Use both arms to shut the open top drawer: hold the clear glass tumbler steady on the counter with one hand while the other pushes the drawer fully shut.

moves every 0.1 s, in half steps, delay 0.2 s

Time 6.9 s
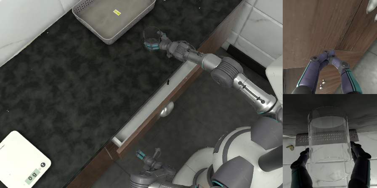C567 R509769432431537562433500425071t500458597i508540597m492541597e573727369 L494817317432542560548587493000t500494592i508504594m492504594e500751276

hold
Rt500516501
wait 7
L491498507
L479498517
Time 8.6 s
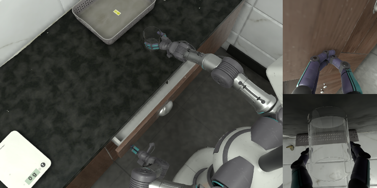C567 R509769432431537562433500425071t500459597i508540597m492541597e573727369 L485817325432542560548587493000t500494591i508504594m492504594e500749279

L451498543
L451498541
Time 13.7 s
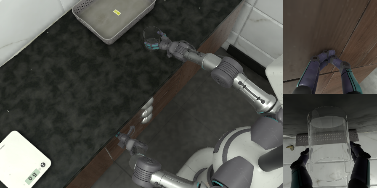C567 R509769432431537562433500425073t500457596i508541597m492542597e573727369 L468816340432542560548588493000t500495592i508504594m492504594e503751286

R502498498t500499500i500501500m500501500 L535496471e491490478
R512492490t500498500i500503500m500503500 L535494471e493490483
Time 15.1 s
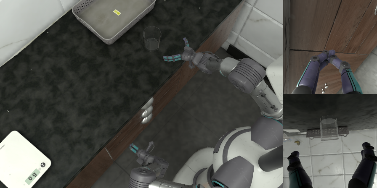C567 R531757412431537562433500425083t500437588i508562589m492562588e579700353 L487814324432542560548587493000t500495592i508504594m492504594e499747277

hold
hold
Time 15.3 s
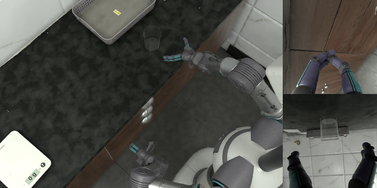C567 R531757412431537562433500425083t500437588i508562589m492562588e579700353 L487814324432542560548587493000t500495592i508504594m492504594e499747277

hold
hold
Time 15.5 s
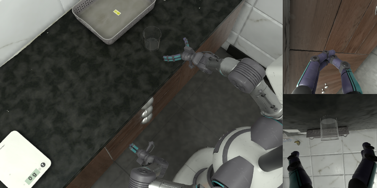C567 R531757412431537562433500425083t500437588i508562589m492562588e579700353 L487814324432542560548587493000t500495592i508504594m492504594e499747277

hold
hold
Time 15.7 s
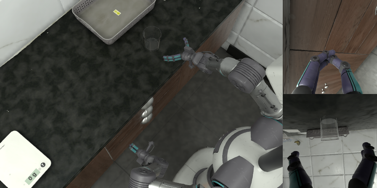C567 R531757412431537562433500425083t500437588i508562589m492562588e579700353 L486814324432542560548587493000t500495592i508504594m492504594e499747277

hold
hold
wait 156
done
